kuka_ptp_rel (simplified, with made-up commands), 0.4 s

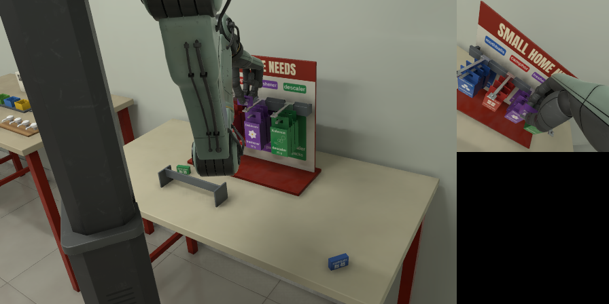R joints -67 16 120 -20 -103 24, 336 462 1065, -1 0 -100, 84 54 -1, 8, tips 20 43 148, 30 70 150, 8 71 149, -14 52 67. Torso joints 745. Base. Camera -78 -659 1522, 26 84 -47, 94 -34 -9

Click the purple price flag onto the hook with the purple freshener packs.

PTP_REL {A1 0.05, A2 -0.48, A3 -0.49, A4 0.10, A5 0.92, A6 0.31}
GRIP(0.0)
